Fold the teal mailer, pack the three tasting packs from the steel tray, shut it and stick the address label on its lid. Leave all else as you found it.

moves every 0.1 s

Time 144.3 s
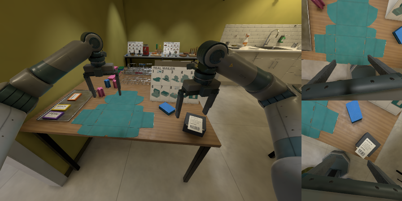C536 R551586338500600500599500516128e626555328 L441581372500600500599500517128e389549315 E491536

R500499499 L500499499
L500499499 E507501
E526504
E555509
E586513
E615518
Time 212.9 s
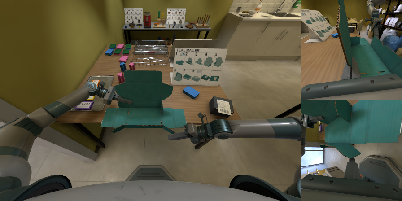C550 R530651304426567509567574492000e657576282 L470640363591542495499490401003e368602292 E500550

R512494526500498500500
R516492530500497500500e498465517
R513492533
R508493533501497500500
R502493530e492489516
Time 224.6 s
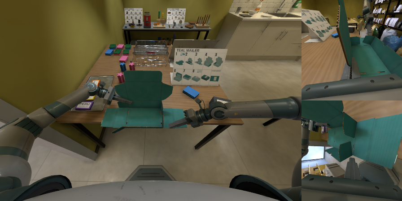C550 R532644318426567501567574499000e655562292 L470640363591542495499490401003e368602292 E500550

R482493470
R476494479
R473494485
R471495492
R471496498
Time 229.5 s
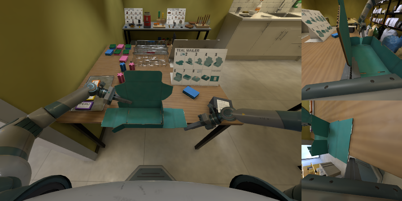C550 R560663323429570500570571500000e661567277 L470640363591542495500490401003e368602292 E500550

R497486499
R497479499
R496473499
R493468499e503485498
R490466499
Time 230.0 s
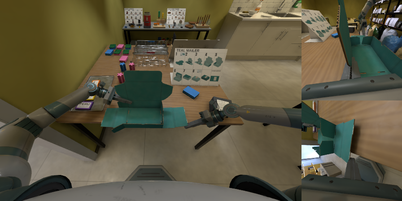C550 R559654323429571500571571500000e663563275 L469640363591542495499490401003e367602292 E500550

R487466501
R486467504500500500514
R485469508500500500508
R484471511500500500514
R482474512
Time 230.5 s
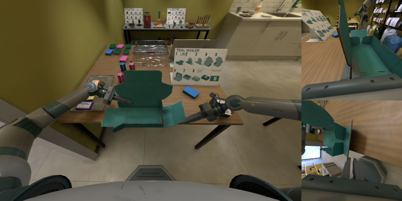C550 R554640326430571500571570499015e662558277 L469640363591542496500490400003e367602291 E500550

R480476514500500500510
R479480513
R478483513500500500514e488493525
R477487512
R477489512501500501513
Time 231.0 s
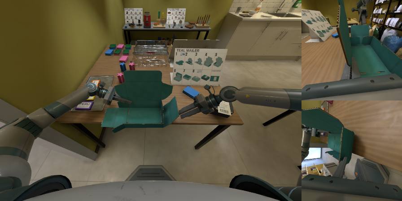C550 R545632332430571500571570499039e658555286 L470640363591542496500490401003e367602291 E500550

R476492512
R476494512500501500512e484495527
R475497512500501500500
R474501511500500500508
R475503509
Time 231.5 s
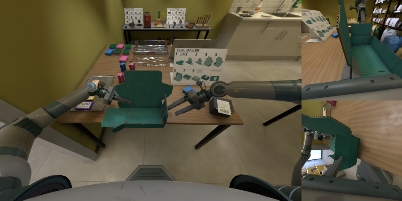C550 R534630337430571500571570499071e651553298 L470640363591542495500490401003e368602291 E500550

R476504506501500500506
R477505503e482498523
R478505500 Le501498502
R480506499
R482507499
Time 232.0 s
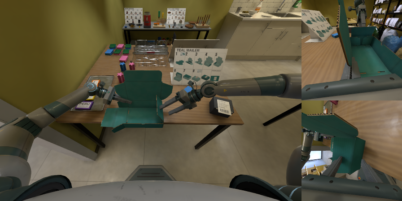C550 R524632339429571500571571500077e644552307 L469640363591542495500490401003e367601292 E500550

R484509499500500501500
R485509499500500503500
R485509499500501504500
R485509500500501504504
R487509499500500500500
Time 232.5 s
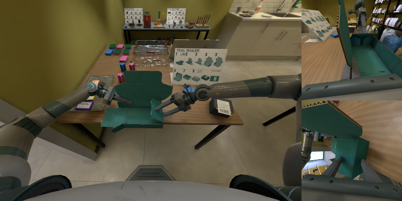C550 R517636339427568501568573500081e640556311 L469640363591542495499490401003e367601292 E500550

R491508499500500494496
R495507499500500487500
R497505499500500484500 L501499499
R498503499500500488494e477480519
hold
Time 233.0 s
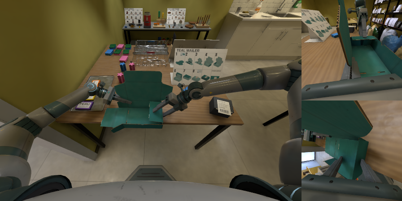C550 R515639339438578500578562499072e631549319 L469640362591542495499490401003e368601292 E500550

hold
hold
hold
hold
R500501498500500498500
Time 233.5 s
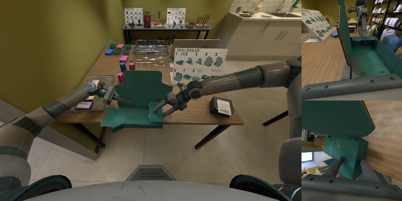C550 R515639339439579500579561499072e630548320 L469640362591542495499490401003e367601292 E500550

R501503498500500495500
R502504498500500493500
R502505499500500492495
R502505499500500490500
R503506499500500489494
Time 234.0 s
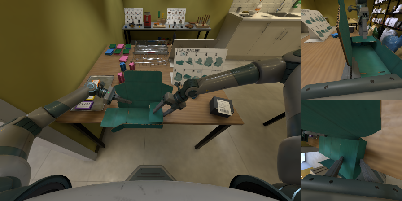C550 R516640339448586501586552499065e626545323 L470640362591542495499490401003e368601292 E500550

R503507499500500488500
R502507499500500488494
R502507499500500488500e472487516
R502507498500500488495
R503507498500499488500
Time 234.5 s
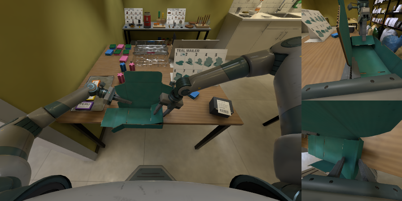C550 R516643339464593501593536499054e616540329 L470641362591542495499490401003e368602292 E500550

R503507498499499489494
R503507499499500490500
R503507499500500492495
R503506499500500492500
R503505498500500493500
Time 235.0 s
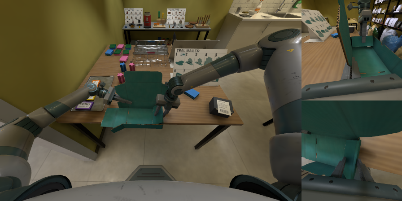C550 R517646339477597500597523499045e607537333 L470641362591542495499490401003e368602292 E500550

R503504498500500495496
hold
hold
R501501498500500500497
hold
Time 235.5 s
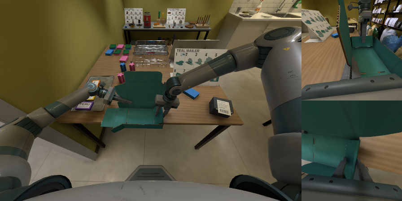C550 R518646339481598501598519499040e604536334 L470641362591542495499490401003e368602292 E500550

hold
R501502499500499498500 L501499499501499500500
R503503499499499495496 L501499499502499500500
R503504499499500493500 L501499498503499500500
R502505499500500492495
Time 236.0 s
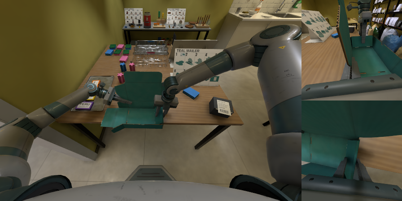C550 R519647339487599500599513499033e600535335 L470641362591542496499491400003e368602291 E500550

R503505499500500491500 L501500498503499500500
R502505499500500491494 L501500498504500500500
R503505499500500491500
R503505499500500492494 L501499498503500500500
R504505499500499493500
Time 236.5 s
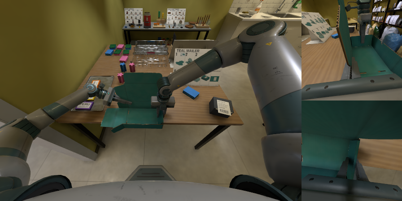C550 R520648339501600500600499499025e591533338 L470641362591542497499495400003e367602290 E500550

R503505499500499495493 L501499499502499500500
R504505499500500496500
R503504499500500496493
R503504499e489500502
R502504499500500497500
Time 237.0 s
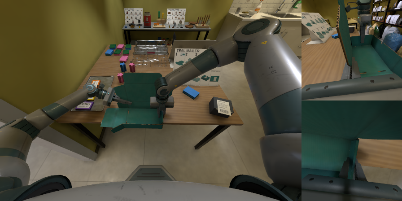C550 R521648339506600500600494499018e587532339 L469641362591542497499495400003e366602290 E500550

R502504499
R502504498500500498500
hold
R502503498500500498491
hold
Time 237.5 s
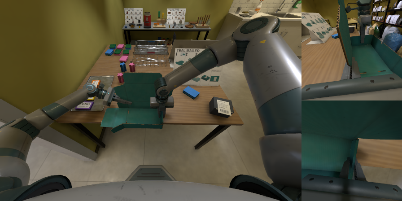C550 R522649339508600500600492499013e585531339 L469640362591542497499495400003e366602290 E500550

R501501498500500499493
R500501499
R500501499499499499494
R500501499499499499494
L503499499
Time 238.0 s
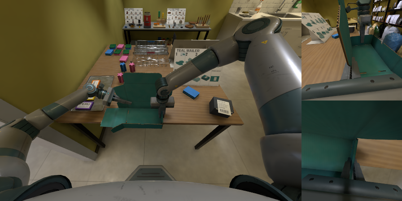C550 R522649339505600500600495499011e587532339 L469640362591542498499495400003e366602290 E500550

R501501498500500497500
hold
hold
hold
R501501499
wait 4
R501502499
R502504499
R502505499
R502507499
R502508499
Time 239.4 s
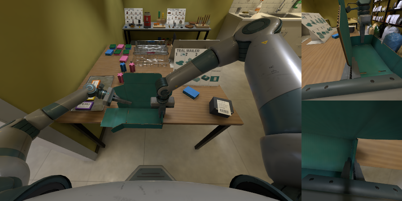C550 R522649339505600500600495499011e587532339 L469640362591542498499495400003e366602290 E500550

R503509498
R503510499
R503511499
R503512499
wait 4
R503511499499500496505
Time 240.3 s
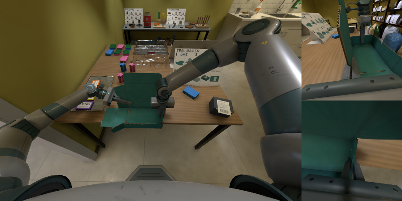C550 R522649340505600501600495499011e587532339 L469640362591542498500496400003e367602290 E500550

hold
R503510498499500497505
hold
R502508498
R502508498
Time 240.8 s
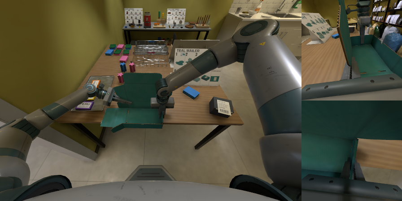C550 R522650339506600500600494499012e587533339 L469640362591542498499495400003e367602290 E500550

R503508498
hold
R503508498
hold
R503508498
R502508498
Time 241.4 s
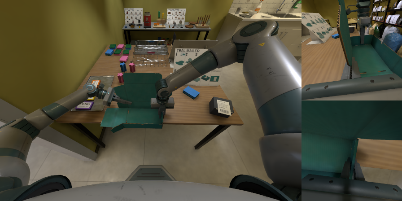C550 R522651339506600500600494499012e587533339 L469640362591542498499496400003e367602290 E500550

hold
hold
hold
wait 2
R501504498500499499515
R499502498500499501505
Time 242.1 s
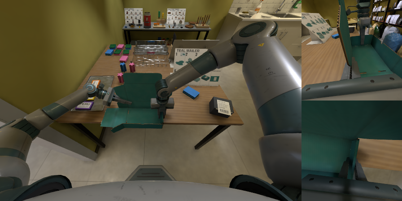C550 R522652339505600500600495499027e587534339 L470640362591542498500495400003e367602290 E500550

R498500498500500502500
R498496499500500502500
R498496499500500502500
R498496500500500502500
R499496500500500502500
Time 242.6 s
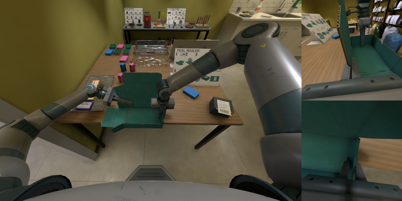C550 R521651339502600500600498499018e589534339 L469640362591541498499496400003e366602289 E500550

R499496500500500502500
hold
hold
hold
R499496503505499501500
R499496506510499501500
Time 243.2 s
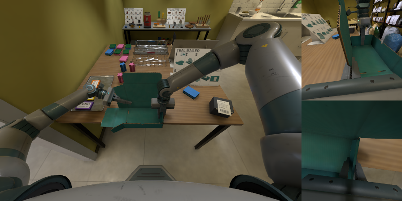C550 R521651339501600501600499499018e590534338 L469640362591541498500496400003e366602289 E500550

R498495508514500501500e499501500
R498495509516500500500e502510501
R498495510516500500500
R499495511516500501500
R499496511516500501500
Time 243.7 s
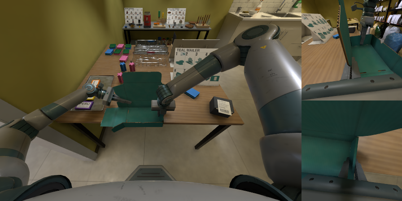C550 R521649343501598522600499499018e590536339 L469639362591542499501496400003e366601289 E500550

R499496510516500500500
R499497509516500500500
R499496509516500500500
R499497510516500500500
R499497510515500500500
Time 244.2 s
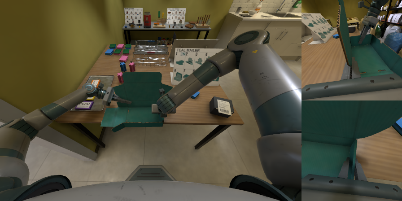C550 R521649347500590544600500500019e587540340 L469640362591542500501497400003e366601289 E500550

R499499510515501500500
R499499510516501499500
R499499510516501499500
R499499509516501499500
R499499510516501500500
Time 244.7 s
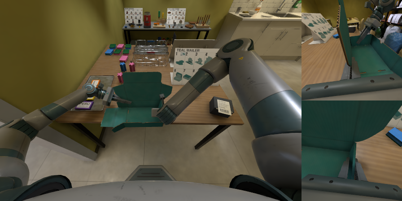C550 R521648351500578563600500500019e582547341 L469640362591542500501497400003e366601289 E500550

R499499510516501500500
R499499510516501500500
R499499508515501500500
R499500506511501499500
hold
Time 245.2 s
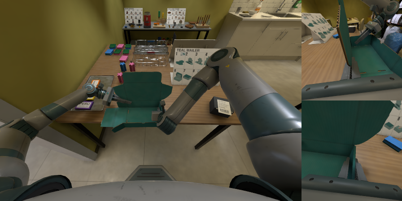C550 R520647354499564577600501501019e576555342 L469640362591542500501496400003e366601289 E500550

hold
hold
R500501503
R500502504501501500500 L503500497
R501503505501500500500 L503500496500501500500
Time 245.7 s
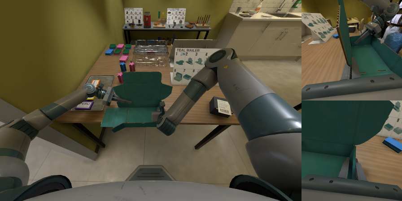C550 R520648355499562578600500501018e576555342 L469640362591542500501496400003e366601289 E500550

R502502505501500500481 L502500496
R503502505501500499500
R501501505501499500500 L503500496500501500500
hold
hold
